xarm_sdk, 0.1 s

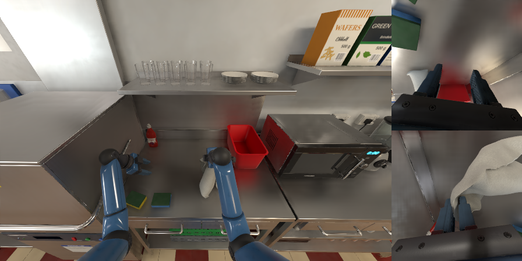R 626 -65 228, 65 14 -75, -74 -8 -66, 14. L 595 275 181, 40 -44 -80, 90 32 28, 56. Camera 119 1 774, 82 1 -58, 1 -100 0
right.set_servo_cartesian([626.2, -64.8, 227.6, -138.3, 2.8, -81.3])
right.set_gripper_position(128)
left.set_servo_cartesian([595.0, 275.0, 180.5, 160.9, 31.7, 99.3])
left.set_gripper_position(506)

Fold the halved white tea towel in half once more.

right.set_servo_cartesian([651.8, -61.4, 201.6, -140.4, 2.6, -81.4])
right.set_gripper_position(83)
left.set_servo_cartesian([594.8, 275.1, 180.6, 160.9, 31.7, 99.3])
